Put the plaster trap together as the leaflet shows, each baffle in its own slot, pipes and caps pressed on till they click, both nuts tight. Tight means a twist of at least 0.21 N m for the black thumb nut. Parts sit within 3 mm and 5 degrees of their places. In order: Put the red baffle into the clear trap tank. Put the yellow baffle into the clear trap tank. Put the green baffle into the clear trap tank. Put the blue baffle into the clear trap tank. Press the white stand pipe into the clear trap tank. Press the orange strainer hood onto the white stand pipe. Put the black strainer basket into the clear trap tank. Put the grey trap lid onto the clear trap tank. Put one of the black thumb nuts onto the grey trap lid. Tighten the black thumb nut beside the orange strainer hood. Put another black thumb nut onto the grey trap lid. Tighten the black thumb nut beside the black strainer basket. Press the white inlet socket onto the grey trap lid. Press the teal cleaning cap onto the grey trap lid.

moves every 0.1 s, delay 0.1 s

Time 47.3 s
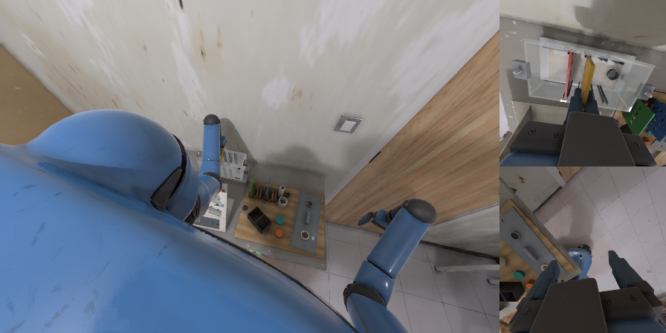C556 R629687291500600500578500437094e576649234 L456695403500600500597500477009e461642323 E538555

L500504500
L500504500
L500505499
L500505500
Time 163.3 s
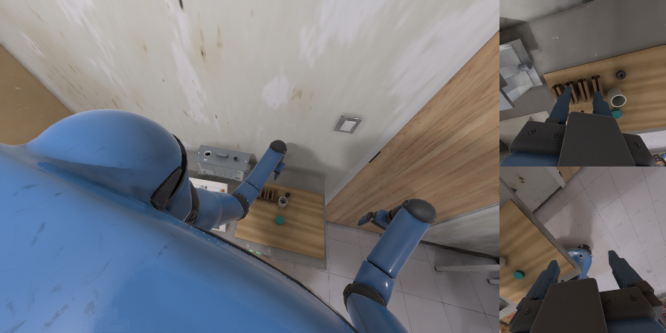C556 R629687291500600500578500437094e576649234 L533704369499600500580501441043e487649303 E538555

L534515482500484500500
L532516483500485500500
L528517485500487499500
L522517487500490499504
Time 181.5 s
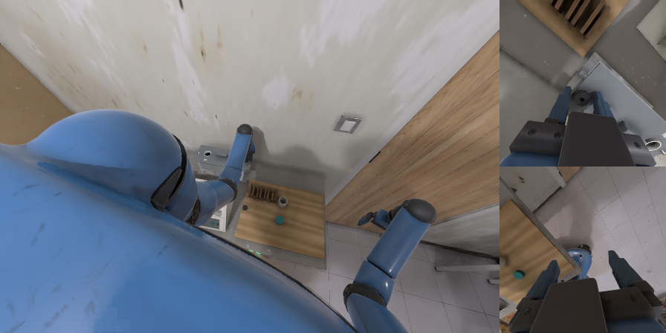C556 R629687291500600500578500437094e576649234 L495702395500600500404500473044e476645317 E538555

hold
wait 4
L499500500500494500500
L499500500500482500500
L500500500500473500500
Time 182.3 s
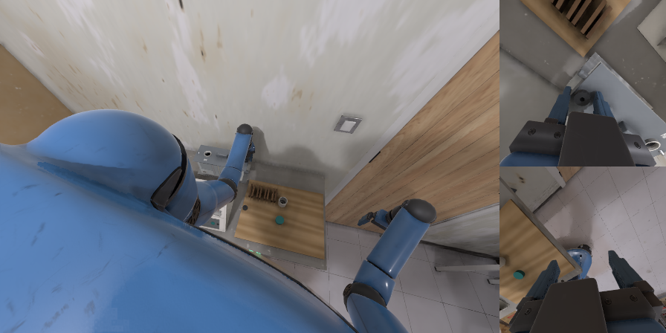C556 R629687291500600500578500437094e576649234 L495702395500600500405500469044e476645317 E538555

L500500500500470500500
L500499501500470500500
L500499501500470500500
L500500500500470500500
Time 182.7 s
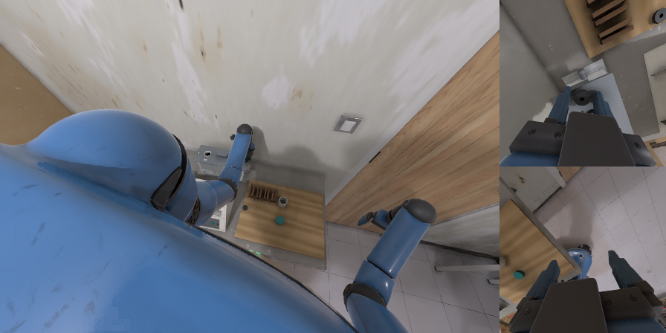C556 R629687291500600500578500437094e576649234 L495702395500600500427500431044e476645318 E538555

L500500499500471500500
L500500499500471500500
L500499500501470500500
L500499500500470500500
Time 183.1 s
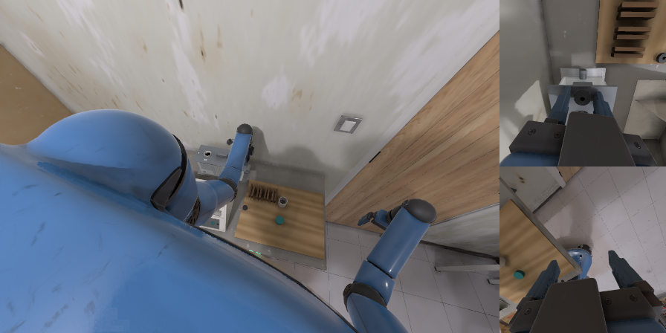C556 R629687291500600500578500437094e576649234 L495702395500600500465500406044e476645317 E538555

L500500500500470500500
L500500500500470500500
L500500499500470500500
L500499500500470500500
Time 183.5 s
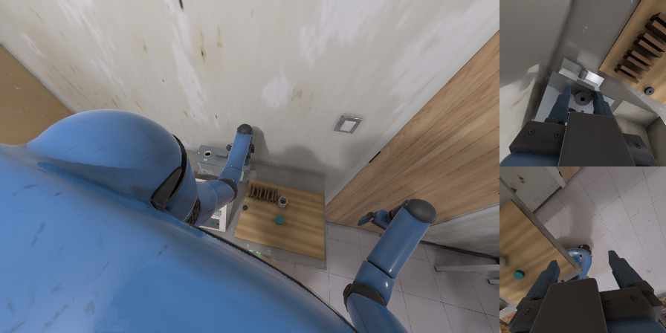C556 R629687291500600500578500437094e576649234 L495702396500600500511500401044e476645317 E538555

L500500500500470500500
L500500500500470500500
L499500499500471500500
L500499500500471500500
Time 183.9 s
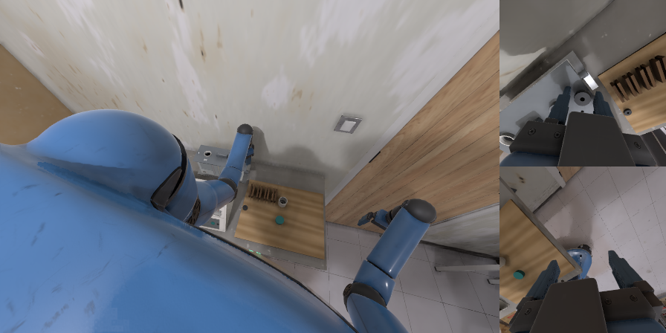C556 R629687291500600500578500437094e576649234 L495702396499600500555500417044e476645318 E538555

L500499500500470500500
L500499500500470500500
L500500499500470500500
L500500500500470500500
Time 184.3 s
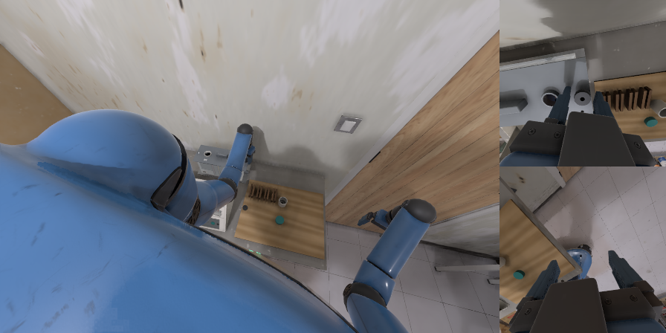C556 R629687291500600500578500437094e576649234 L495702396499600500589500455044e476645318 E538555

L500500500500470500500
L500500500500470500500
L500500499500470500500
L500499499500471500500
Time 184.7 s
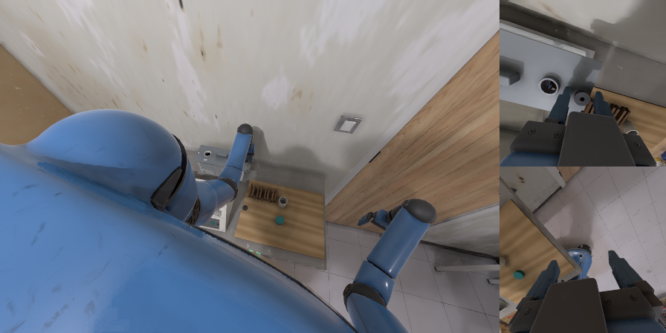C556 R629687291500600500578500437094e576649234 L495702395499600499600500494044e476645318 E538555

L499499500500476500500
L499500500500488500500
hold
hold
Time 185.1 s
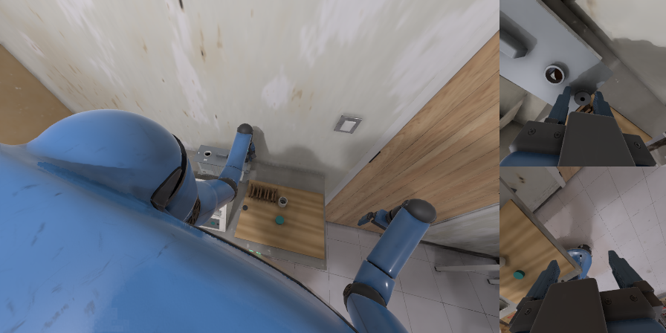C556 R629687291500600500578500437094e576649234 L494702395500600499596501528044e476645318 E538555

hold
hold
L500499500
hold
hold
hold
L500500500500500500496
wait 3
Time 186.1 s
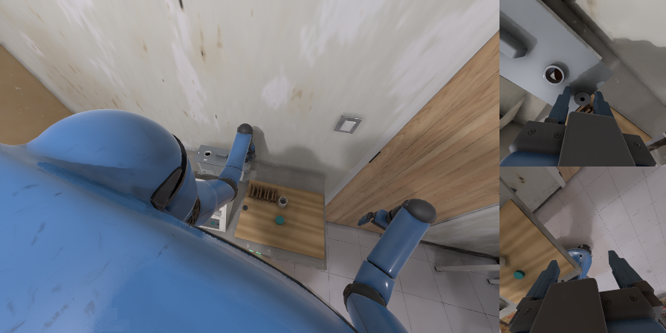C556 R629687291500600500578500437094e576649234 L494702395500600499596501527040e476645318 E538555

L500500500500500500496
hold
L500499500500500500496
hold
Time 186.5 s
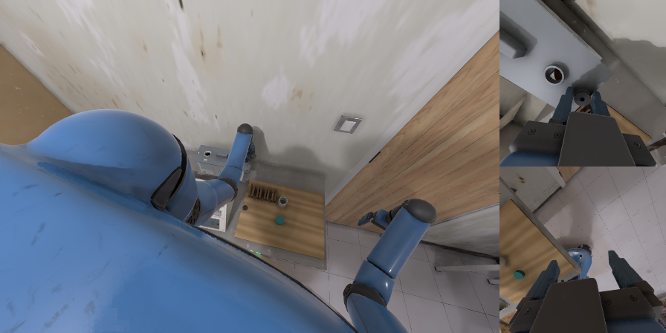C556 R629687291500600500578500437094e576649234 L494702395500600499596501527032e476645318 E538555

L500500499500500500496
L500500499
L500500499500500500496
hold
L500500499500500500496
L500500499500500500505
hold
L500500500
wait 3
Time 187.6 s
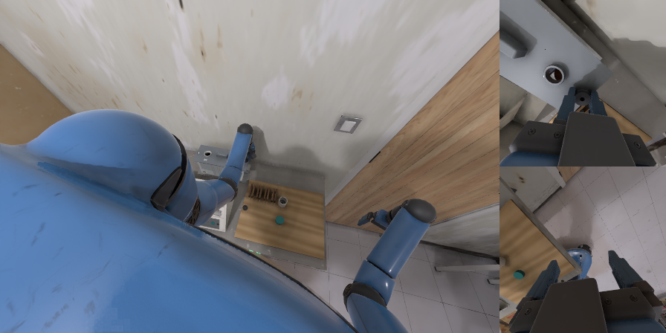C556 R629687291500600500578500437094e576649234 L494702395500600499596501527028e476645318 E538555

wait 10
L500500500500507500500
L500500500500523500500
L500500500500535500500
L500500500500538500500
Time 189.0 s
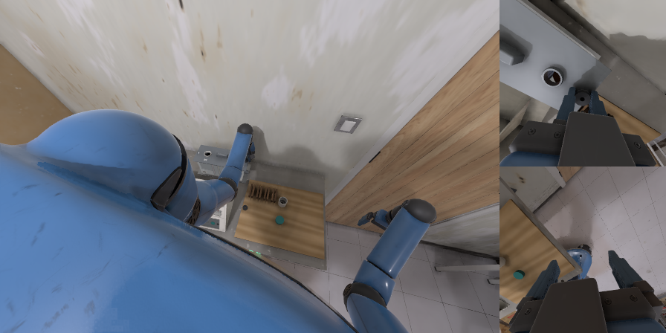C556 R629687291500600500578500437094e576649234 L494702396499600499599501511028e476645318 E538555

L500500500500538500500
L500500500500539500500
L500500500500539500500
L500500500500538500500
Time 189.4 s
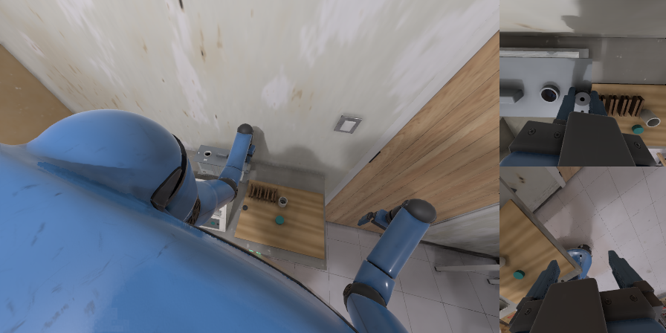C556 R629687291500600500578500437094e576649234 L495702396499600500585501447028e476645318 E538555

L500500500500539500500
L500500500500539500500
L500500500500538500500
L500500499500538500500
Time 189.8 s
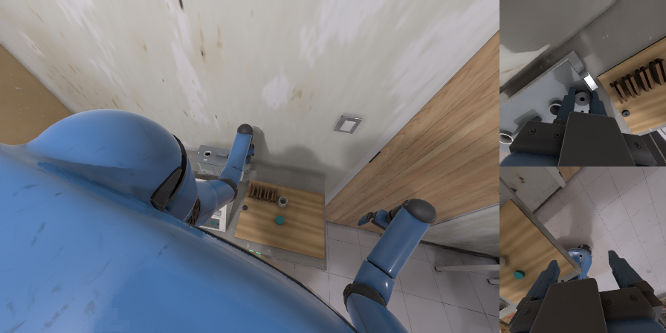C556 R629687291500600500578500437094e576649234 L495702396499600500547501412028e476645318 E538555

L500500499500539500500
L500500499499539500500
L500500500500538500500
L500500500500539500500
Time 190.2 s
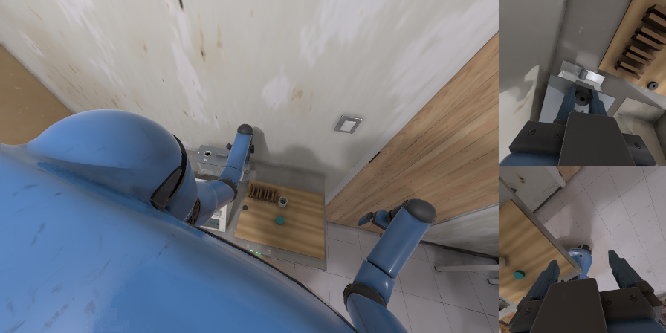C556 R629687291500600500578500437094e576649234 L495702395500600500489500401028e476645317 E538555

L499500500500539500500
L499500500500539500500
L500500500500538500500
L500500500500538500500
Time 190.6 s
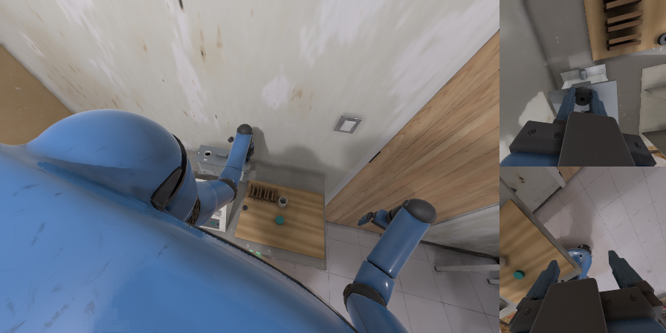C556 R629687291500600500578500437094e576649234 L495702395500600500435500424028e476645317 E538555

L500500500500539500500
L499500500500531500500
L500500500500516500500
hold
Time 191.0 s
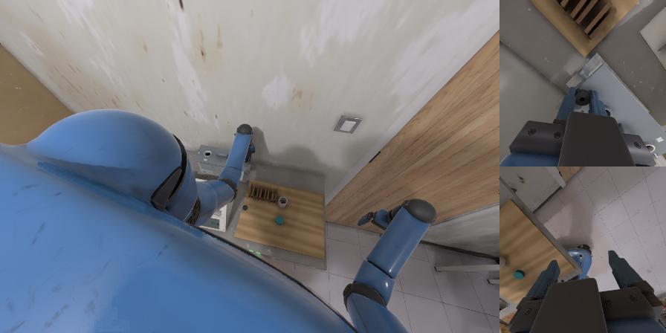C556 R629687291500600500578500437094e576649234 L495702395500600500404500472028e476645317 E538555

hold
L500500500500500500516
hold
hold
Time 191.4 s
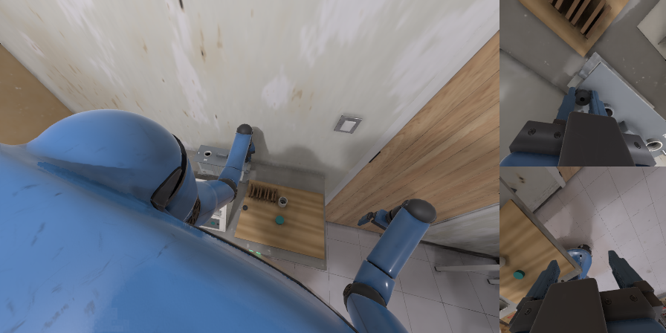C556 R629687291500600500578500437094e576649234 L495702395500600500404500473029e476645317 E538555

hold
hold
hold
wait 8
L500499500500494500500
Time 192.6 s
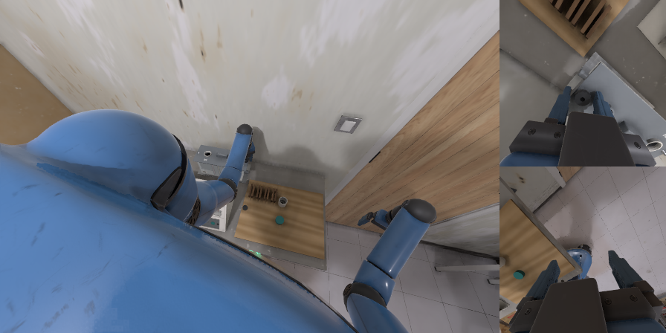C556 R629687291500600500578500437094e576649234 L495702395500600500404500473044e476645317 E538555

L500499500500482500500
L499500500500473500500
L499500500500470500500
L500500500500470500500
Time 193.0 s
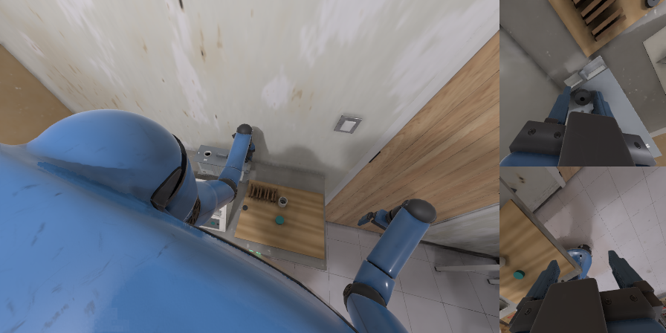C556 R629687291500600500578500437094e576649234 L495702395500600500416500445044e476645317 E538555

L500500500500470500500
L500500500500470500500
L500499500500471500500
L500499500500471500500
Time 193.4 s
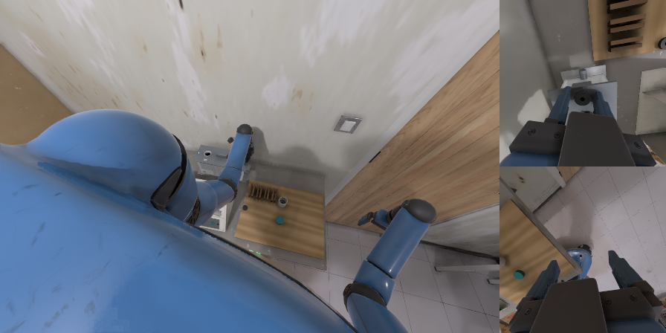C556 R629687291500600500578500437094e576649234 L495702396500600500450500414044e476645317 E538555

L500500500500470500500
L500500499500470500500
L500499499500470500500
L500499500500470500500
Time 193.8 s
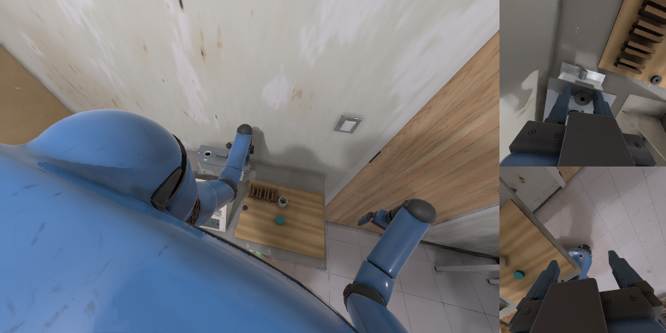C556 R629687291500600500578500437094e576649234 L495702396500600500493500400044e476645317 E538555

L500500500500470501500
L500500500500470501500
L500500500500470500500
L500500500500470500500
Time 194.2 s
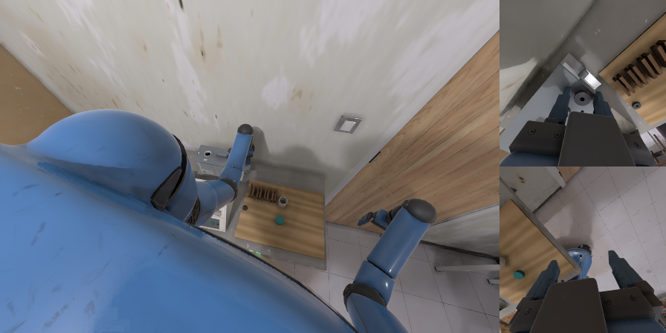C556 R629687291500600500578500437094e576649234 L495702396499600500539501408044e476645318 E538555

L499500500501471500500
L499499499501471500500
L500499499500470500500
L500500500500470500500
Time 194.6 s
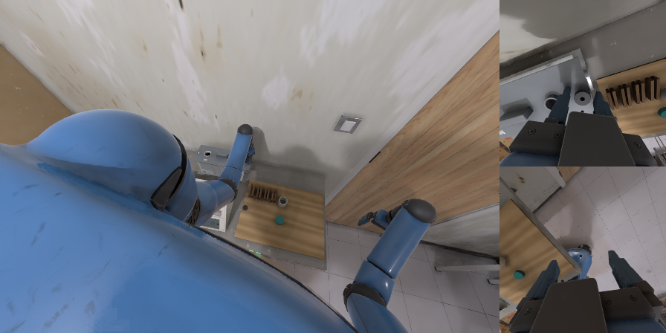C556 R629687291500600500578500437094e576649234 L494702395499600500576501435044e476645317 E538555

L500500500500470500500
L500500500500470500500
L500499500500470500500
L500499499500470500500
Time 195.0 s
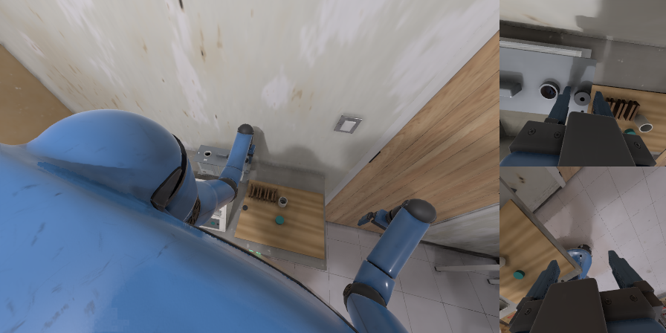C556 R629687291500600500578500437094e576649234 L494702395499600500597501476044e476645318 E538555

L500500499500470500500
L500500499500471500500
L499499500500476500500
L499500500500488500500
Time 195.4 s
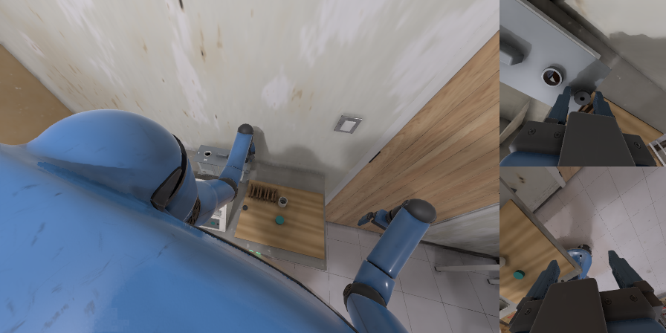C556 R629687291500600500578500437094e576649234 L495702395499600499598501521044e476645318 E538555

hold
hold
L500499500
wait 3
L500500500500500500496
hold
hold
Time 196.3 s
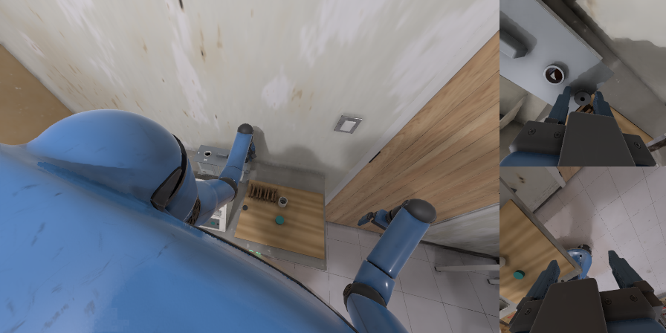C556 R629687291500600500578500437094e576649234 L494702395499600499596501527044e476644318 E538555

hold
L500500500500500500496
L500500500500500500496
L500499499500500500496
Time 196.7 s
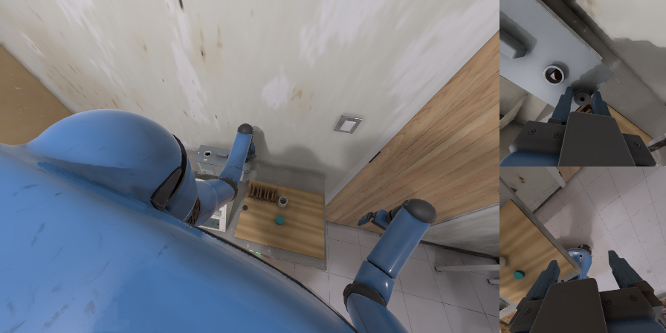C556 R629687291500600500578500437094e576649234 L494702395499600499596501527036e476644318 E538555

L500499499501500500496
L500500500500500500496
L500500500500500500496
L499499500500500500496
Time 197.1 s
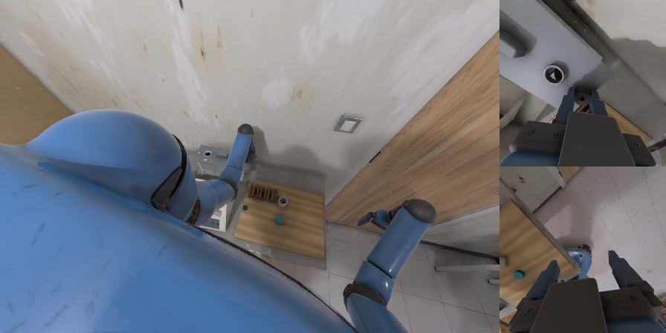C556 R629687291500600500578500437094e576649234 L494702395499600499596501527029e476645318 E538555

hold
L500499500500500500496
L500499500500500500496
L500499500500500500505
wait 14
L499499500500507500500
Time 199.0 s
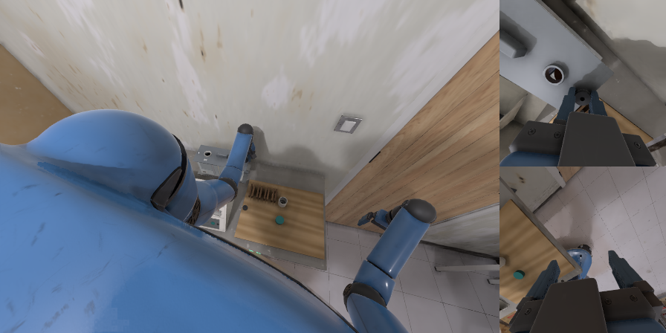C556 R629687291500600500578500437094e576649234 L494702395499600499596501527028e476645318 E538555

L499500500500523500500
L500500500500535500500
L500500500500538500500
L500500500500539500500
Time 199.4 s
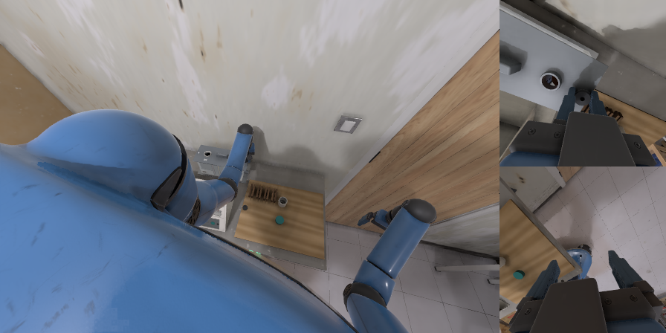C556 R629687291500600500578500437094e576649234 L494702395499600500599501489028e476645318 E538555

L500500500500539500500
L500500500500538500500
L499500500500538500500
L499500500499539500500
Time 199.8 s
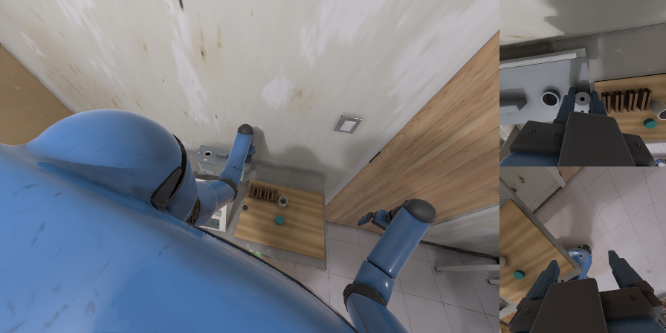C556 R629687291500600500578500437094e576649234 L495702396499600500580501441028e476645317 E538555

L500500500499539500500
L500500500500538500500
L500500500500538500500
L500500500500539500500
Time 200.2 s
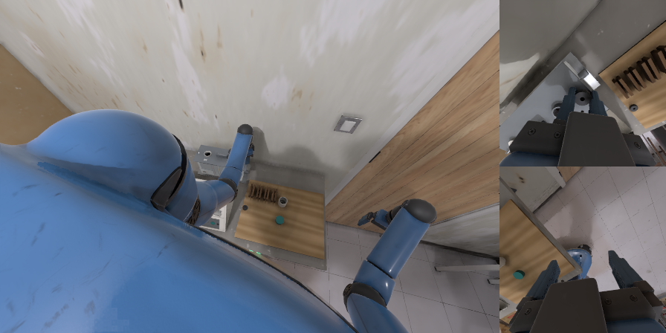C556 R629687291500600500578500437094e576649234 L495702396499600500526501403028e476645317 E538555

L500500500500539500500
L500500500500539500500
L499500500500538500500
L499500500499538500500
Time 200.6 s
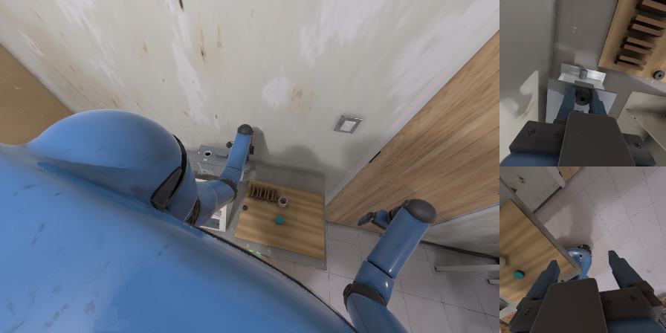C556 R629687291500600500578500437094e576649234 L495702396499600501467501406028e476645317 E538555

L500499500499539500500
L500500500500539500500
L500500500500539500500
L500500499500539500500
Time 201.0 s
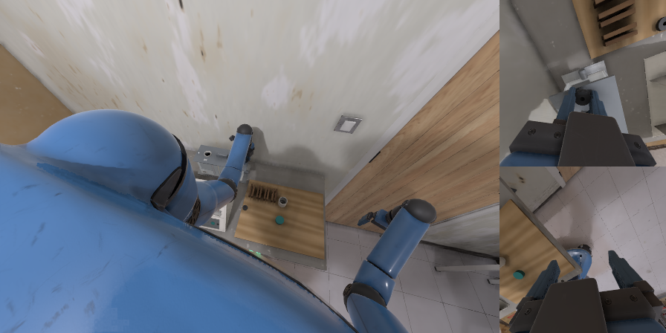C556 R629687291500600500578500437094e576649234 L495702395500600501424500435028e476645317 E538555

L500499499500531500500
L500499499499515500500
hold
L499499499500500500500
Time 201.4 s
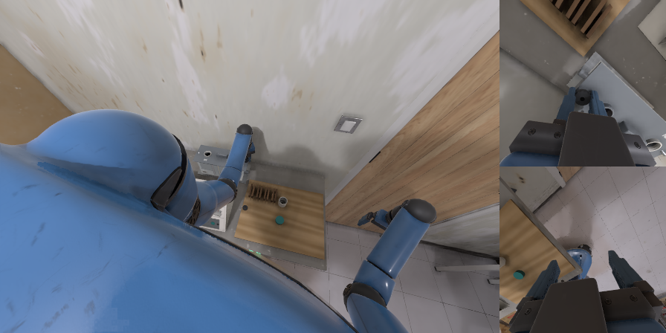C556 R629687291500600500578500437094e576649234 L495702395500600500404500473028e476645317 E538555

hold
hold
L500499499500500500516
hold
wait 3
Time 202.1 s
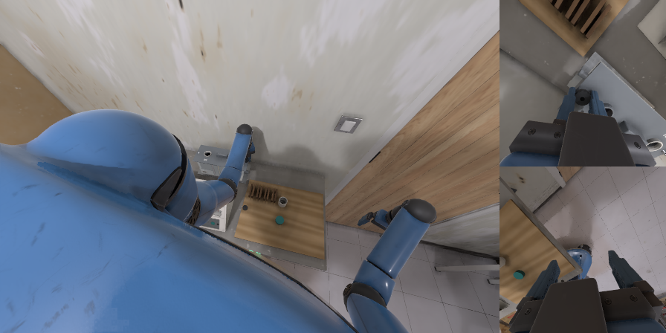C556 R629687291500600500578500437094e576649234 L495702395500600500404500473028e476645317 E538555

hold
hold
hold
L500500500
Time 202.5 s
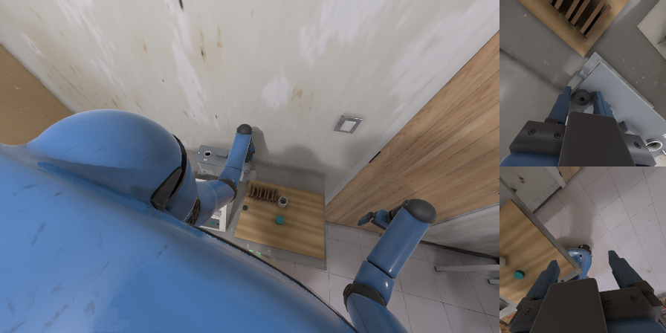C556 R629687291500600500578500437094e576649234 L495702395500600500404500473044e476645317 E538555

hold
hold
hold
hold
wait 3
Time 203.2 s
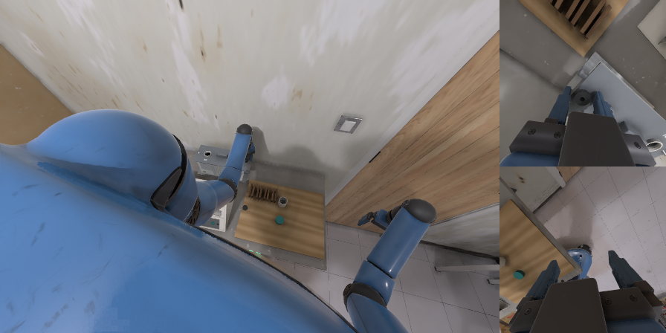C556 R629687291500600500578500437094e576649234 L495702395500600500404500473044e476645317 E538555

hold
L500500500500494500500
L500500500500482500500
L500499500500473500500
L500499500500470500500
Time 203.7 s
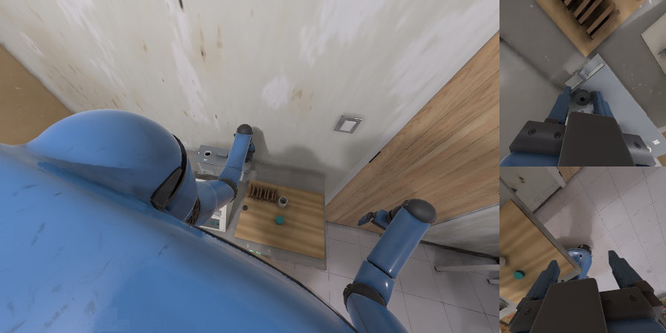C556 R629687291500600500578500437094e576649234 L495703395500600500410500456044e476645317 E538555

L499500500500470500500
L499500500500471500500
L500500500500470500500
L500499500500470500500
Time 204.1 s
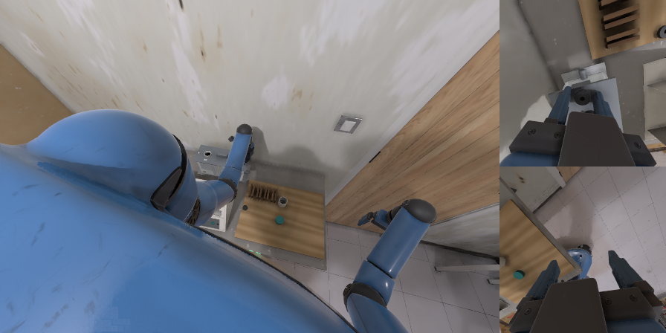C556 R629687291500600500578500437094e576649234 L495702396500600500440500420044e476645317 E538555

L500499500500470500500
L500500500501470500500
L500500499500470500500
L500500499500471500500
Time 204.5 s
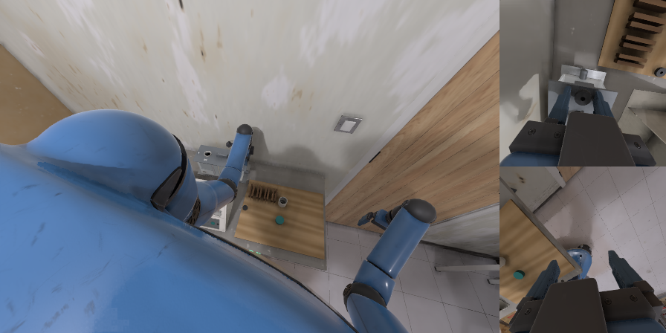C556 R629687291500600500578500437094e576649234 L495703396500600501482501402044e476645317 E538555

L500499500500471500500
L500500500500470500500
L500500500500470500500
L500500500500470500500
